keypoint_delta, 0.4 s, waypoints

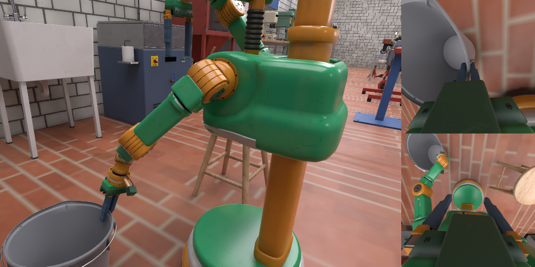R -66 31 780, 0 100 0, 56 0 83, 80. L -294 561 664, -31 94 -13, 57 29 77, 9. Camera 796, 2 35 94, 100 -4 0

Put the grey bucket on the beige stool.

R499500500 L502487501493497491503502505
